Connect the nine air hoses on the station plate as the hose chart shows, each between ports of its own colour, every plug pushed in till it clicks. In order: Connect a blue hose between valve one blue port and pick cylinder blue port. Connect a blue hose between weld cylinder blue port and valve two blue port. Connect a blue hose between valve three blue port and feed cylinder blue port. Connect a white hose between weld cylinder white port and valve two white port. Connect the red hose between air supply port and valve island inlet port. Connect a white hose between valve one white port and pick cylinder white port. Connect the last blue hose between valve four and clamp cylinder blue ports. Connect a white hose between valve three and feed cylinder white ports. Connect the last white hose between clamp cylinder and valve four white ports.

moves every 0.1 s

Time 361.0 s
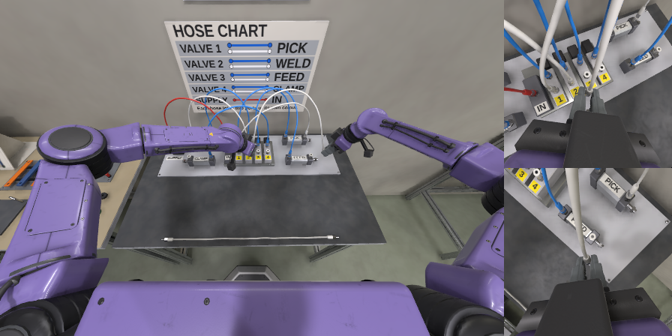C555 R577638369469592524562501578013e618564279 L500637373535578552583500444013e413563304 E500554

R486512523515511516500 L516512527512486492500
R487513520515511516500 L514513523509486495500
R488515517515511516500 L511514519506485497500
R489516514515510515500 L509515516504486499500
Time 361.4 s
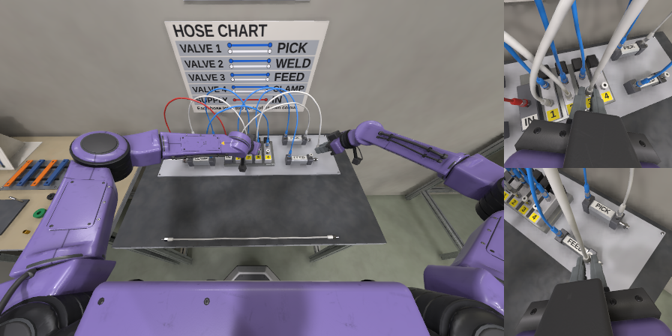C555 R572642376458580543571500570013e620569277 L505641381530571564591500458013e420570307 E500554

R491516510513509513500 L507515512502488499500
R493514506510507509500 L505514509501491500500
R496510503506504506500
hold
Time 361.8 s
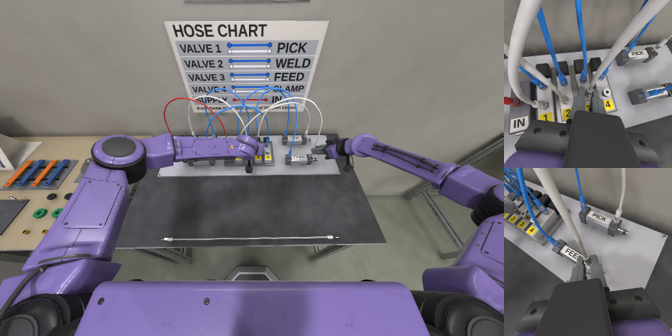C555 R570646379454571553576500565013e620574276 L506645384524570567594500466013e426574308 E500554

hold
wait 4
R499501499 L500500500
hold
hold
